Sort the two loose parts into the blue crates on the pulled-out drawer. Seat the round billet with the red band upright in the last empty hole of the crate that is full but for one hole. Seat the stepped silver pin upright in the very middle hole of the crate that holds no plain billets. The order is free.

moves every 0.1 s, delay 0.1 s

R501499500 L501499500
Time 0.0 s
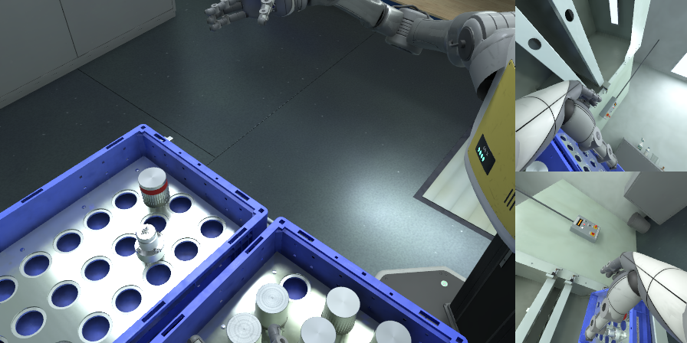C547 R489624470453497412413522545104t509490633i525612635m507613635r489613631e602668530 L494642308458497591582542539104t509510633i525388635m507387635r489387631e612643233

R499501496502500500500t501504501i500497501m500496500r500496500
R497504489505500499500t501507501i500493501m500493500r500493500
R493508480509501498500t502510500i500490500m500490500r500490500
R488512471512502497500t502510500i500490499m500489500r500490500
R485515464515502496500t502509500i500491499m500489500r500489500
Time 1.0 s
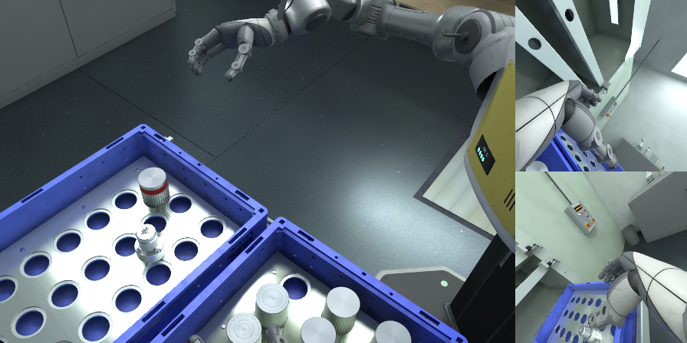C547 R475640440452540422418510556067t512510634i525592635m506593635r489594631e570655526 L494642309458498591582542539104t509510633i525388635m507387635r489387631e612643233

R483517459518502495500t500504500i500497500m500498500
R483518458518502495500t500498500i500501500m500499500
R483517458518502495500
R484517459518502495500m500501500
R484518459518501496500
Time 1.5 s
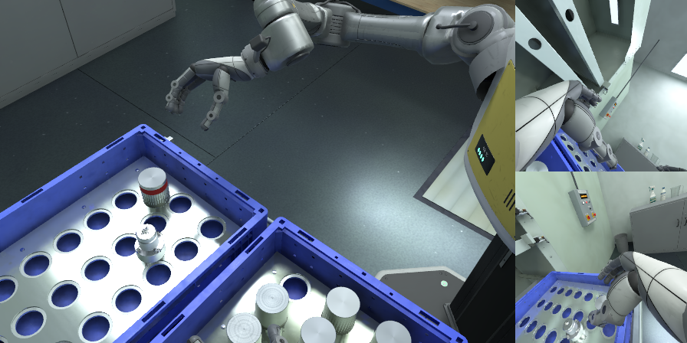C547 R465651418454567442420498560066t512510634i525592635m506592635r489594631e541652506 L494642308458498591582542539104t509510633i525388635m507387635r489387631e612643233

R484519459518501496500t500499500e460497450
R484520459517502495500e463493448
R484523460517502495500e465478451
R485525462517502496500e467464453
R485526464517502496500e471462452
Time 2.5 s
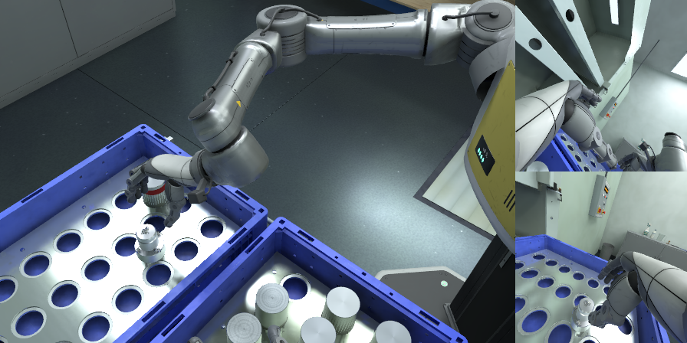C547 R450677384463592486422477558067t512509634i525592635m506593635r489594631e513629461 L494642308458497591582542539104t509510633i525388635m507387635r489387631e612643233

R499504497e498492493
R500500500500500499500
hold
hold
hold
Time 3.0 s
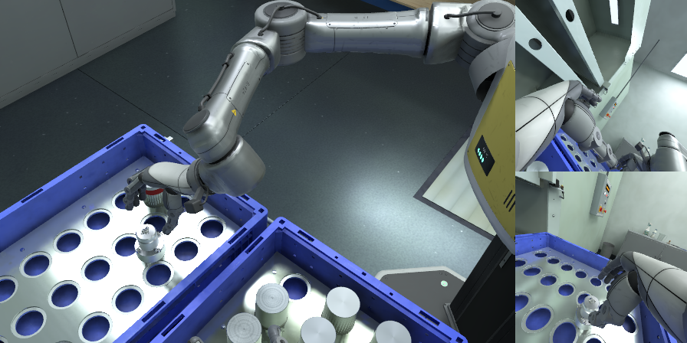C547 R449678383464592486421478558067t512509634i525592635m506593635r489594631e513626459 L494642308458497591582542539104t509510633i525388635m507387635r489387631e612642233

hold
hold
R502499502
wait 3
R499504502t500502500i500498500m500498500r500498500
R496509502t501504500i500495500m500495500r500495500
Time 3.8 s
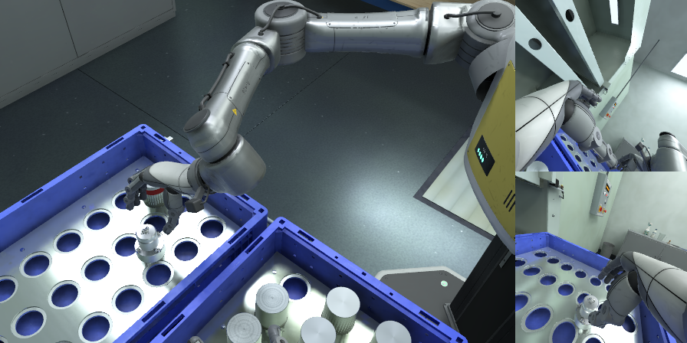C547 R449679384464592486421478558066t512509634i525592635m506592635r489593631e513626459 L494642308458497591582542539104t509510633i525388635m507387635r489387631e612643233

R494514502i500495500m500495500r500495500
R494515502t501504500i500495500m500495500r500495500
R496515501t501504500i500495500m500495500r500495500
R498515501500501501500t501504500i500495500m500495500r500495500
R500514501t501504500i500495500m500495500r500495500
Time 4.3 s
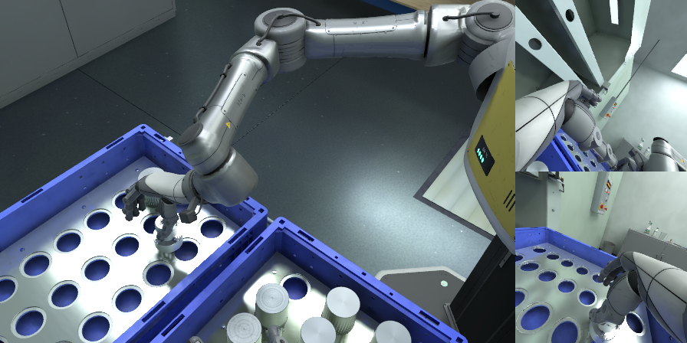C547 R446687384463592487422477558052t513516634i525584635m506584635r489585631e513631458 L494642308458498591582542539104t509510633i525388635m507387635r489387631e612642233

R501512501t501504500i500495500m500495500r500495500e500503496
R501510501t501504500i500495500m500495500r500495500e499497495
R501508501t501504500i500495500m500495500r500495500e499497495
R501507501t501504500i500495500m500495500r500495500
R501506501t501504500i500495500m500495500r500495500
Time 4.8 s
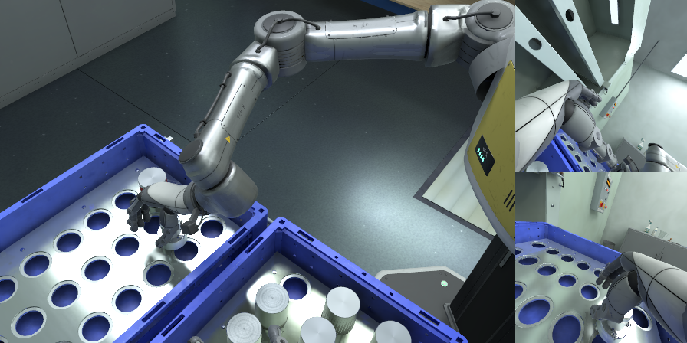C547 R446693384463592487422477558038t514522634i525576635m506576635r489577631e513631456 L494642308458497591582542539104t509510633i525388635m507387635r489387631e612642233

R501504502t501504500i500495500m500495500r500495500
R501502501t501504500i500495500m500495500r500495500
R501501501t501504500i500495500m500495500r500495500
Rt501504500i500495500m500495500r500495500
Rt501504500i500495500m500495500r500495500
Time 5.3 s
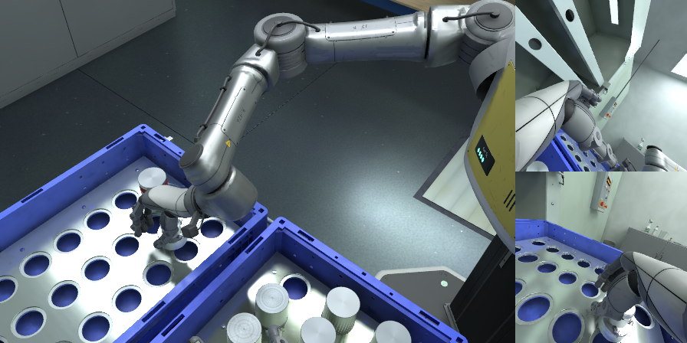C547 R446695384463592487422477558024t515528634i525568635m506568635r489569631e513632456 L494642308458497591582542539104t509510633i525388635m507387635r489387631e612642233

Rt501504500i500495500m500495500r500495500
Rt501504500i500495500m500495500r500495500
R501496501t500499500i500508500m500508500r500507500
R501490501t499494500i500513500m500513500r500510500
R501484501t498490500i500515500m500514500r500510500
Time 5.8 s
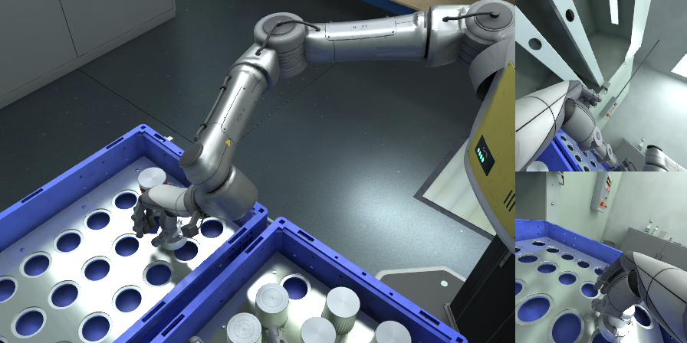C547 R446693384463592487422477558025t515529634i525571635m506571635r489571631e513631456 L494642308458497591582542539104t509510633i525388635m507387635r489387631e612642233

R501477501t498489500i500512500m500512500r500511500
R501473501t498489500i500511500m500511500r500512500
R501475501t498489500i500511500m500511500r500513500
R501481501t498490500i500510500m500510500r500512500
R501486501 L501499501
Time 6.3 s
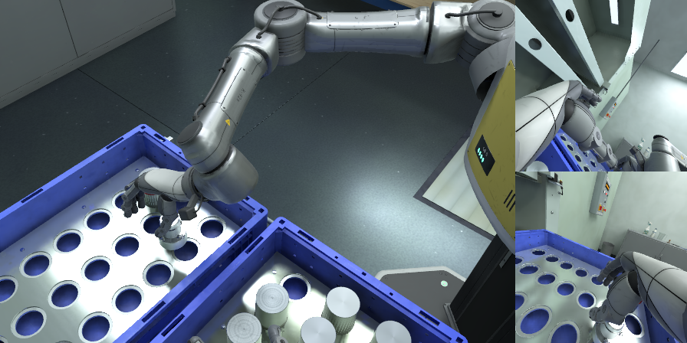C547 R447681384463592487422477558060t512513634i525589636m506589636r489589632e512624458 L494642308458497591582542539104t509510633i525388635m507387635r489387631e612643233

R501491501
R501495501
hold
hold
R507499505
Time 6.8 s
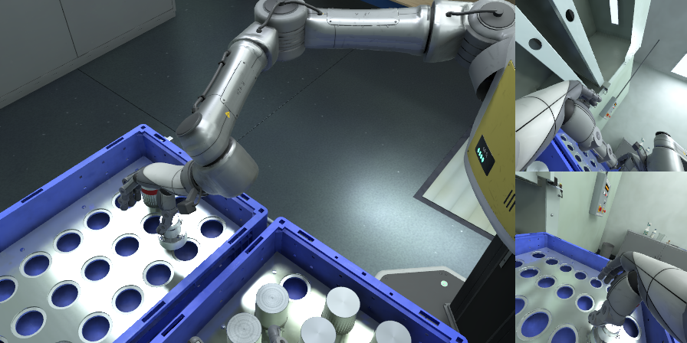C547 R447679384463592487422477558066t512509634i525592636m506592636r489593632e512622458 L494642308458497591582542539104t509510633i525388635m507387635r489387631e612643233

R515499510
R522499515500501500500
R526499517
R523499515500501499500
R517499511500501499500
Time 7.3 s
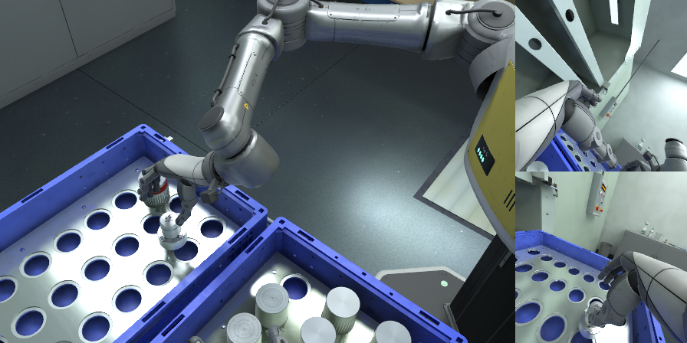C547 R457679391463592487423477559067t512509634i525592636m506592636r489593632e514621466 L494642308458497591582542539104t509510633i525388635m507387635r489387631e612643233

R510500507
R505500503
hold
R501499501
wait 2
R498504500t500502500i500499500m500498500r500498500
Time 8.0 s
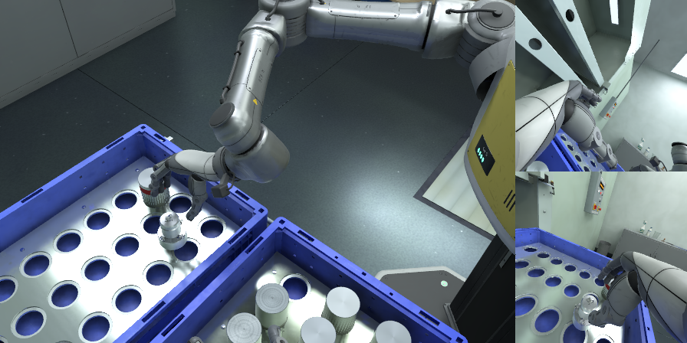C547 R460679393463592487423477560067t512509634i525592636m506592636r489593632e514621467 L494642308458497591582542539104t509510633i525388635m507387635r489387631e612643233

R496509499t501506500i500496500m500495500r500495500
R495513499i500495500m500495500e500514496
R494514499i500495500m500495500r500495500e500515496
R496515500t501504500i500495500m500495500r500495500e500512496
R499515501i500495500m500495500r500495500e500510496
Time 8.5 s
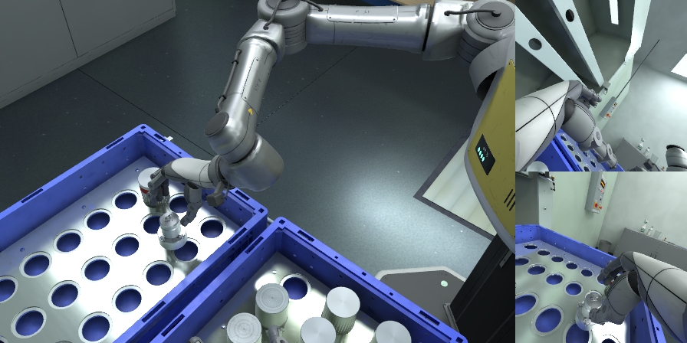C547 R457685392463592487423478560055t513515634i525587636m506586636r489587632e514627466 L494642308458498591582542539104t509510633i525388635m507387635r489387631e612643233

R501512501t501504500i500495500m500495500r500495500
R501511501t501504500i500495500m500495500r500495500
R501510501t501504500i500494500m500495500r500494500
R501509501t501504500i500494500m500494500r500494500
R501507501t501504500i500494500m500494500r500494500
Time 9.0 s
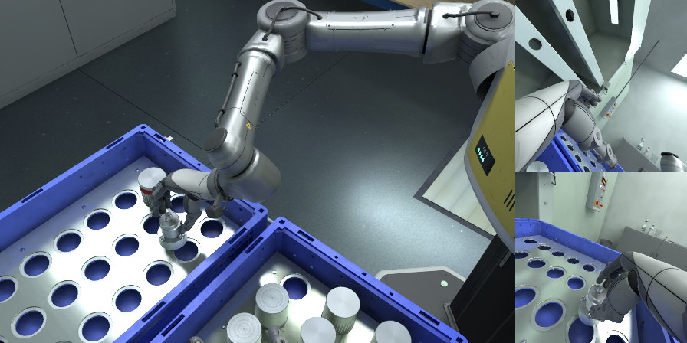C547 R457692392463592487423478560041t514521634i525578636m506578636r489578632e514630465 L494642308458497591582542539104t509510633i525388635m507387635r489387631e612643233

R501505501t501504500i500494500m500494500r500494500
R501503501t500500499i500498500m500499500r500494500
R501503500t501513497i499492498m500496498
R501502500t502527493i498485495m500493497
Rt504536488i498479493m500489496
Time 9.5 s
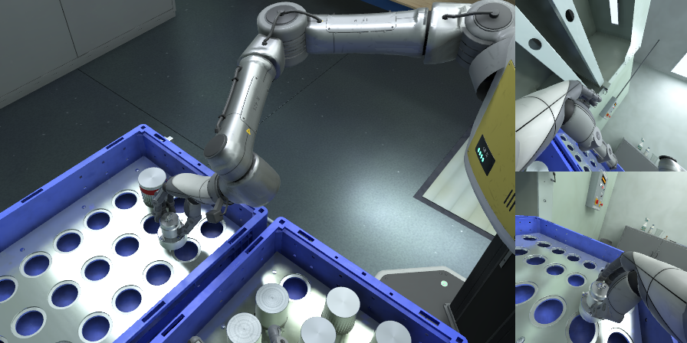C547 R457695392463592487423477560034t514524633i525575636m506574635r489570632e514631465 L494642308458497591582542539104t509510633i525388635m507387635r489387631e612643233

Rt503534489i498479493
Rt503534488i498477493m500488496r500499500
R500498501t503534489
R500492501t503534489
R498484500t503534488
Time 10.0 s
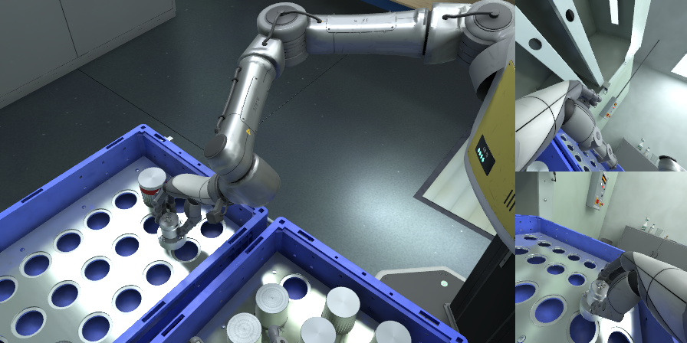C547 R456694392464592487423478560032t514525634i526574636m507573635r489569632e514631465 L494642308458497591582542539104t509510633i525388635m507387635r489387631e612643233

R489477494t503535488
R477476488t503535488
R466483482t503535488
R459491479500499500500t503535488
R457497478t503535488
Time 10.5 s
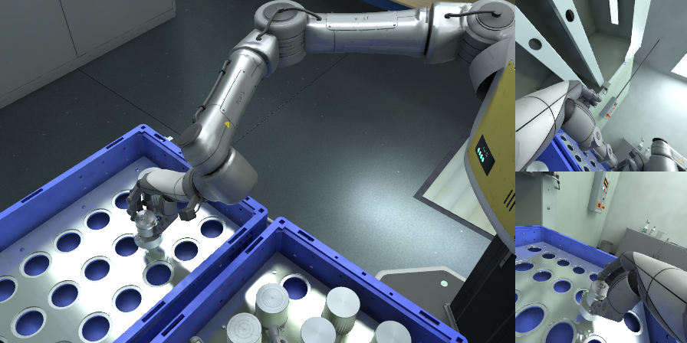C547 R442686384464593487422478559032t514525634i526574636m507573635r489568632e512626454 L494642308458497591582542539104t509510633i525388635m507387635r489387631e612643233

R458498480499499501500t503535488
R465500483499498502500t503535488
R472502486t503535488e500501465
R479503490t503535488e501500469
R486503493t504535488
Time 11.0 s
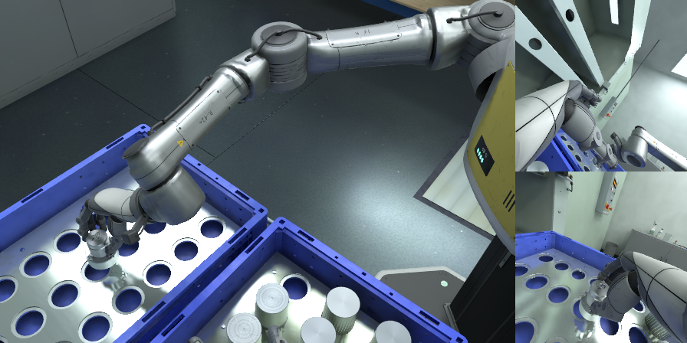C547 R423688374465593487421478558032t514525634i526574636m507573635r489568632e512627436 L494642308458498591582542539104t509510633i525388635m507387635r489387631e612642233

R493501497t504535488
R498500500t504535488
Rt504535488
Rt504535487
Rt504535487
Rt504535488
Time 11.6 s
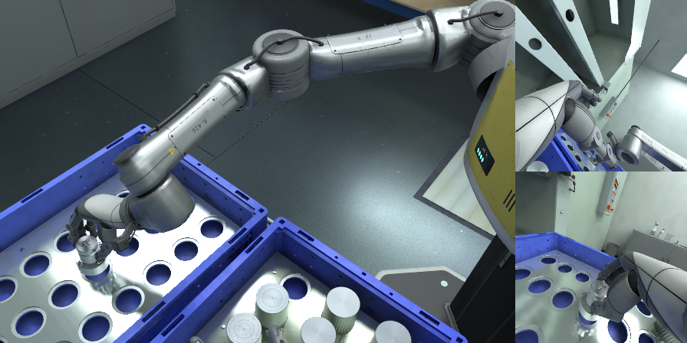C547 R421689373464592486421478558032t514525634i526574636m507573635r489568632e512628434 L494642308458497591582542539104t509510633i525388635m507387635r489387631e612642233

R501498501500500500500t504535488
R501501500502500498500t504535487
R500503499504500495500t504535487
R499505499505500494500t504535487
R500506499505500495500t504535487
R501505500503500497500t504535487
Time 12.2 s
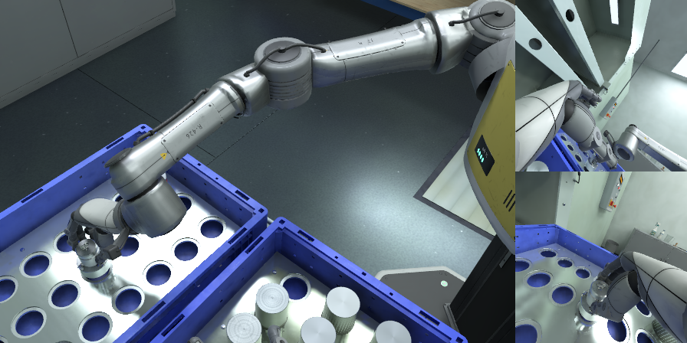C547 R420693373471596493420480556032t514526634i526574636m507573635r489568632e513629426 L494642308458497591582542539104t509510633i525388635m507387635r489387631e612642233

R501504501t504535487
R501503500t504535487
R500501499t504535487
R500499499499500501500t504535487
R501499500498500502500t504535487
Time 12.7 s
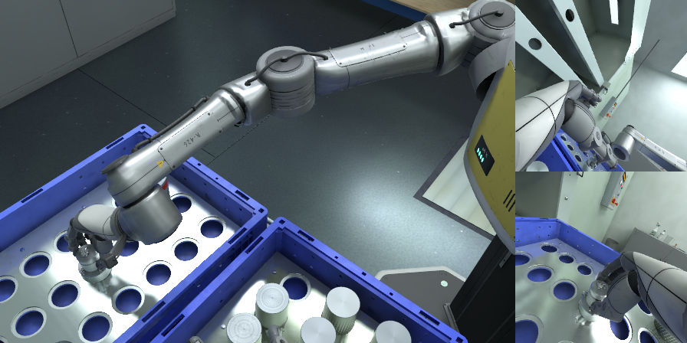C547 R420695372472596493420481556032t514526634i526574636m507573635r489568632e514630423 L494642308458497591582542539104t509510633i525388635m507387635r489387631e612642233

R502499503497500503500t504535487
R501500504496500503500t504535487i496477492
R501500504496500502500t504535487
R502499504497500502500t504535487
R503499503497500502500t504535488
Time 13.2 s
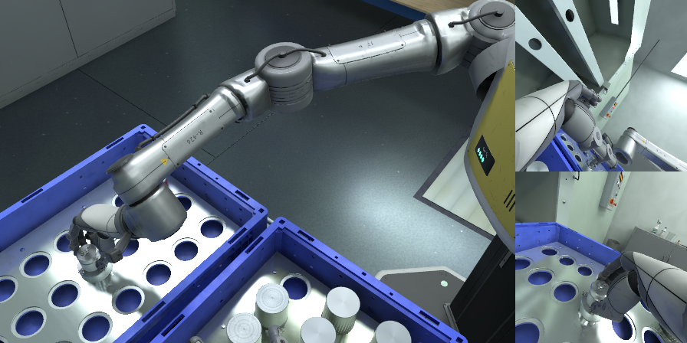C547 R420695373468594488420480557032t514526634i525574636m506573635r489568632e513631429 L494642308458497591582542539104t509510633i525388635m507387635r489387631e612642233

R503499503498500502500t504535488
R503499502t504535488
Rt504535487
Rt504535487
Rt504535487
R501499501t503526492i498483495m500492497
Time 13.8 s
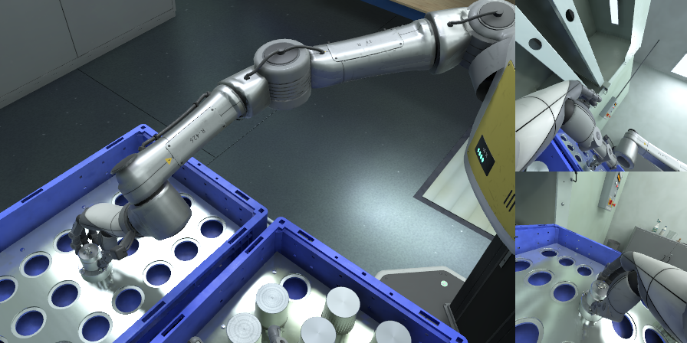C547 R421696373466593486421480558032t515526634i525575636m506573635r489568632e513631431 L494642308458497591582542539104t509510633i525388635m507387635r489387631e612642233

Rt501509498i499494499m500497499
R501498501t500499500i500501500m500501500
Rr500501500
Rm500501500r500502500
Rt500500499i500501500
Rt500498500i500502500m500503500r500504500
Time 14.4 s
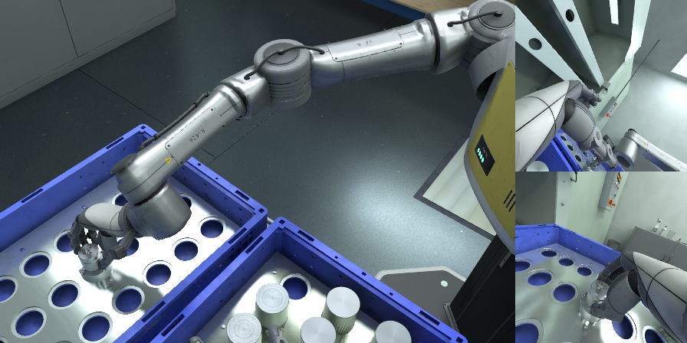C547 R420696373467593486421480558037t514523634i525577636m506576635r489570632e513631431 L494642308458497591582542539104t509510633i525388635m507387635r489387631e612642233

Rt499494500i500506500m500507500r500508500
Rt499494500i499507499m500508499r500511500
Rt499497500i499504500m500504500r500510500
Ri500501500
R501494501t500498500i500502500m500502500r500505500
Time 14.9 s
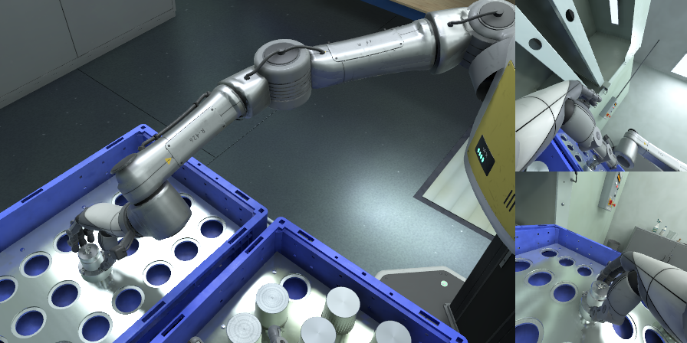C547 R420695373466593486421480558049t513518634i525584636m506583635r489583632e513631431 L494642308458497591582542539104t509510633i525388635m507387635r489387631e612642233

R502487501t499495500i500505500m500506500r500507500
R502476502t499492500i500509500m500509500r500509500
R502466503t498490500i500510500m500511500r500510500
R506463509t498489500i500511500m500511500r500511500
R513467523500502500500t498490500i500509500m500510500r500510500
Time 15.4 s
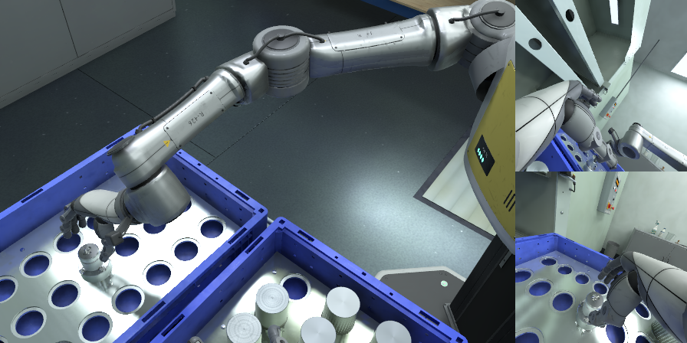C547 R421682374466593486421480558073t511506634i525596636m506596635r489596632e512623436 L494642308458497591582542539104t509510633i525388635m507387635r489387631e612642233

R520479535500504499500t499494500i500506500
R524492542500505499500
R525501545500506499500e503499542
R526503546501507499500e504502541
R526503545501507498500
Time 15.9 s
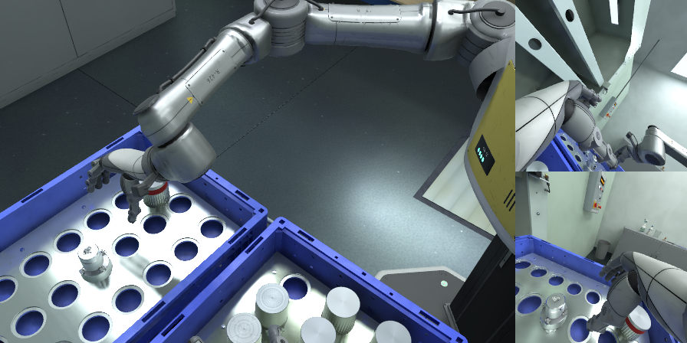C547 R434677396464593489427479565085t510500634i525601636m506602635r489602632e512618460 L494642308458497591582542539104t509510633i525388635m507387635r489387631e612643233

R525504544501507498500
R523503540501506499500
R520503534501505499500
R515503527501504498500
R511502520
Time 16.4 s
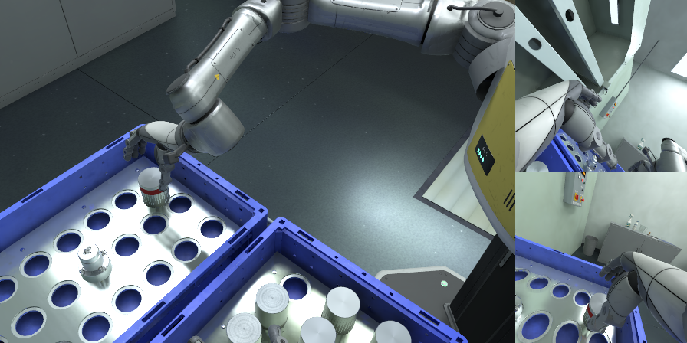C547 R445679415465593494433480572085t510500634i525601636m506602635r489602632e517616476 L494642308458497591582542539104t509510633i525388635m507387635r489387631e612643233

R508501513
R505500508500501500500
hold
hold
hold
R498504501t501504500i500498500m500497500r500498500
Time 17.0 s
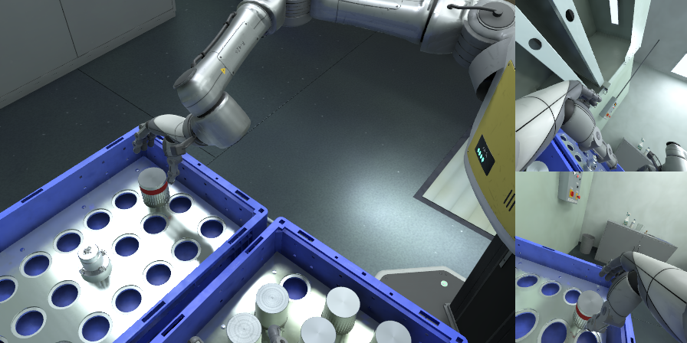C547 R447679419465594494434480572085t510500634i525601636m506602635r489602632e518616479 L494642308458497591582542539104t509510633i525388635m507387635r489387631e612643233

R496510501t501505500i500496500m500495500r500496500
R495515501t501505500m500495500
R495517501t501505500i500496500m500495500r500496500
R497517501t501505500i500496500m500495500r500496500
R499515501t501505500i500496500m500495500r500496500
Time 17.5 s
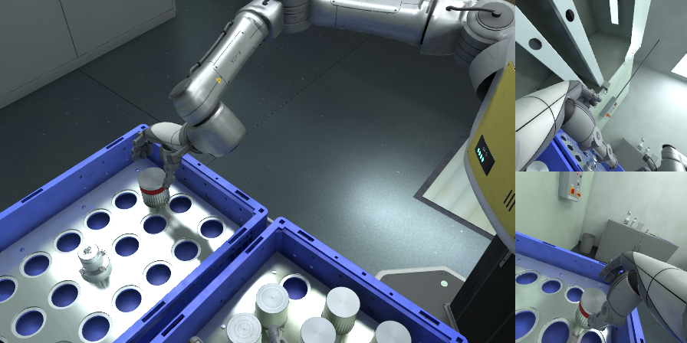C547 R444686419465594495434480573073t511507634i525597636m506595635r489598632e517621477 L494642308458498591582542539104t509510633i525388635m507387635r489387631e612643233

R500513501t501505500i500496500m500495500r500496500
R501512501t501505500i500496500m500495500r500496500
R501511501t501505500i500496500m500495500r500496500
R500509501t500499500i500496500m500495500r500496500
R500507502i500496500m500495500r500495500
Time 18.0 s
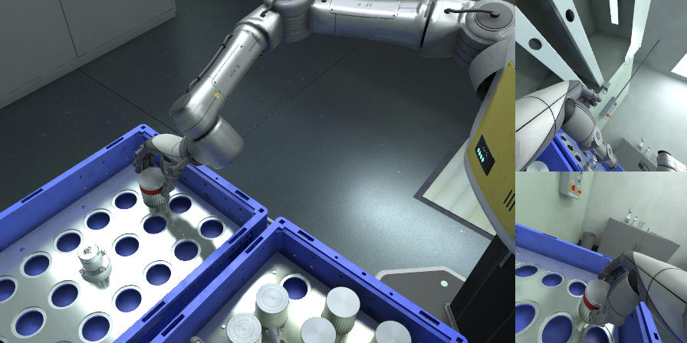C547 R444693419465594494434480572060t512512634i525590636m506587635r489591632e517625476 L494642308458497591582542539104t509510633i525388635m507387635r489387631e612643233

R501507502i500495500m501500500r500495500
R501505501i500495500m500501500r500495500
R501503500i500495500r500495500
Rt500508500m500497499r500495500
Rt501522498i499489499m500493499
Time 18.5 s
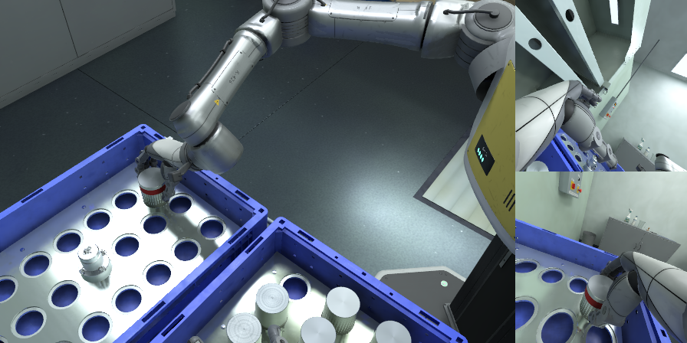C547 R443696419465594494434480573059t512510634i525585636m506587635r489583632e517626476 L494642308458497591582542539104t509510633i525388635m507387635r489387631e612643233

Rt503535494i498481497m500489498
R501499501t503538491i498478495m500489497
R501498501t503538491i498476495m500486497r500499500
R501491502t503538491r500497500
R501481502t503538491
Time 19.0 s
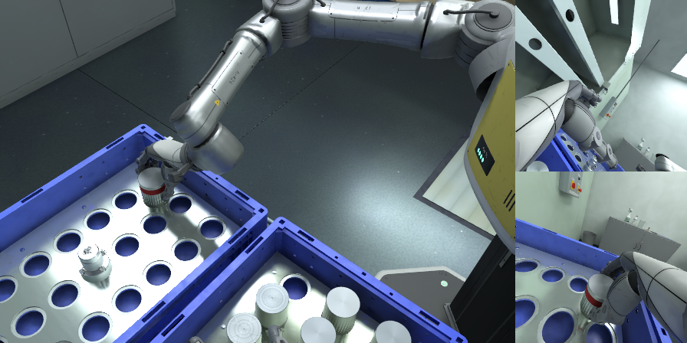C547 R444696419466594494434480573054t513514634i525584636m507584635r489580632e517625476 L494642308458497591582542539104t509510633i525388635m507387635r489387631e612643233

R501467501t503539490
R502457500t503539490
R507450496t503539490
R514452492t503539490
R526468483500499500500t503539490
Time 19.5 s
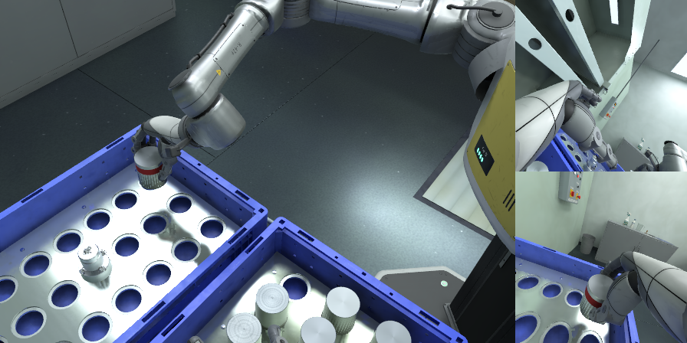C547 R446674417465593494434480573054t513514634i525584636m507584635r489578632e518613478 L494642308458497591582542539104t509510633i525388635m507387635r489387631e612643233

R537486474500498500500t503539490e497497491
R543495470500496500500t503539490
R544499469500496499500t503539490
R544499469500496499500t503539490e493489475
R544499469500495499500t503539490e494476470
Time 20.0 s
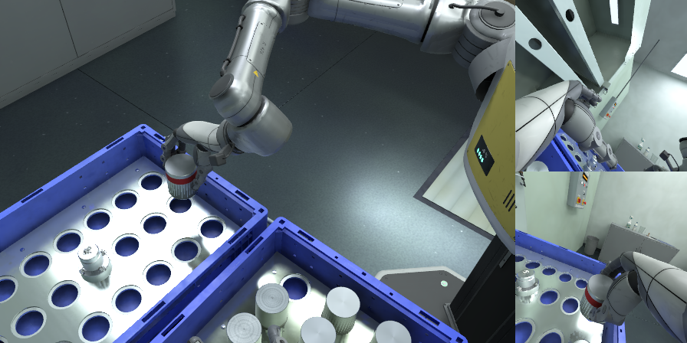C547 R468671401465593492430480568054t513514634i525584636m507584635r489578632e515610471 L494642308458497591582542539104t509510633i525388635m507387635r489387631e612643233

R544498470500495500500t503539490e495473467
R545498470500496499500t503539490e496473463
R545498470500496499500t503539490e499467455
R544499470500495499500t503539490e501472454
R544498470500495499500t503539490e505473450
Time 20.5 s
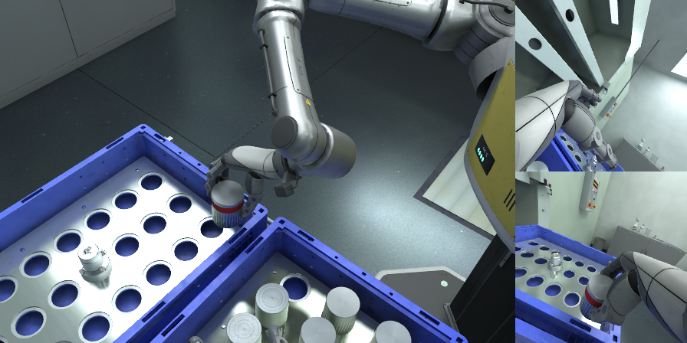C547 R491671384466593489424479562054t513514634i525584636m507584635r489578632e514594450 L494642308458497591582542539104t509510633i525388635m507387635r489387631e612643233

R544497471500496499500t503539490e509471446
R544498471501496499500t502539490e512474445
R542499472501496499500t502539490e512483450
R536502476t502539490e511491457
R530504481t502539490e513491460
